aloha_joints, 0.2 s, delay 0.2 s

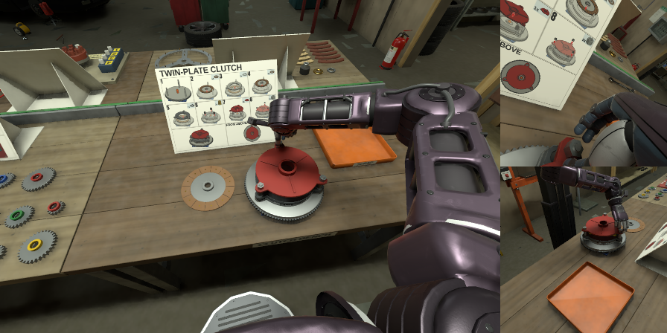R joints 93 44 -111 99 50 -73 101, 565 -222 979, 0 0 -100, 83 -56 0, 26, tips 13 19 105, 20 59 105, 5 58 105, -8 34 55, -17 33 50. Torso joints 735. Base. Head -13 52. Camera 125 -20 1449, 60 -14 -79, -23 -97 0
[1.615, 0.775, -1.944, 1.724, 0.869, -1.282, 1.760, 0.33, 0.013, 0.019, 0.105, 0.020, 0.059, 0.105, 0.005, 0.058, 0.105, -0.008, 0.034, 0.055, -0.017, 0.033, 0.050, 0.735, 0.000, 0.000, 0.000, -0.231, 0.907]

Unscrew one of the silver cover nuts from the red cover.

[1.602, 0.770, -1.945, 1.718, 0.859, -1.275, 1.766, 0.32, 0.013, 0.019, 0.105, 0.020, 0.059, 0.106, 0.005, 0.058, 0.105, -0.008, 0.034, 0.055, -0.017, 0.033, 0.050, 0.735, 0.000, 0.000, 0.000, -0.231, 0.907]
